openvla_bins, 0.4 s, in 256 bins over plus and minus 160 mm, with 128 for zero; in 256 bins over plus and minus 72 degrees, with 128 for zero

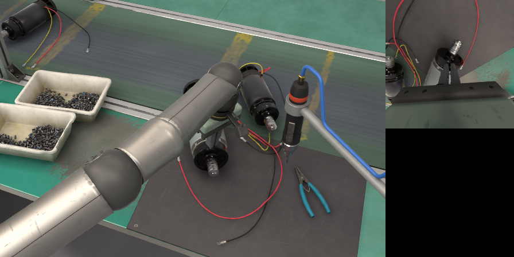R 49 31 1200, -8 60 80, -80 44 -41, 4. Base. Camera 975, -2 -71 -70

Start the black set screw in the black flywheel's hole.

124 129 127 129 170 169 0 128 128 128
